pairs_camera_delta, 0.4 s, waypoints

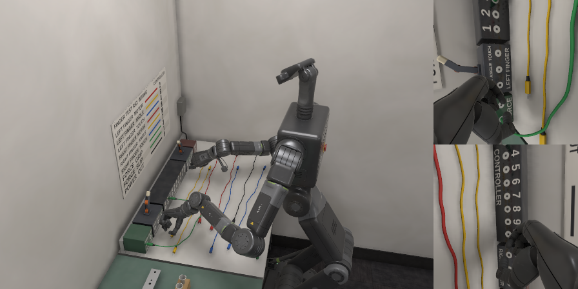R -104 121 2173, -23 35 91, -93 20 -31, 7, tips 18 31 106, 18 63 108, 6 44 74, -9 40 66, -21 39 60. L -217 383 1755, -44 90 -4, 68 30 -67, 7, tips 17 -31 106, 18 -63 108, 6 -43 74, -10 -40 66, -21 -39 59. Base. Camera 1296, -1 -85 -53

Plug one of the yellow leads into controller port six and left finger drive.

R: position x=+35 y=-54 z=+105 rotation rx=+1.1 ry=+21.9 rz=+14.5 grip=+1 thumb thumb_x=+0 thumb_y=+0 thumb_z=+0 index index_x=-1 index_y=+0 index_z=+0 middle middle_x=+0 middle_y=+0 middle_z=+0 ring ring_x=+0 ring_y=+0 ring_z=+0 little little_x=+0 little_y=+0 little_z=+0 | L: position x=+16 y=-9 z=+29 rotation rx=+3.5 ry=-23.8 rz=-10.7 grip=-1 thumb thumb_x=+0 thumb_y=+0 thumb_z=+0 index index_x=+0 index_y=+0 index_z=+0 middle middle_x=+0 middle_y=+0 middle_z=+0 ring ring_x=+0 ring_y=+0 ring_z=+0 little little_x=+0 little_y=+0 little_z=+0 | base forward=+0 left=+0 turn_left=+0.0
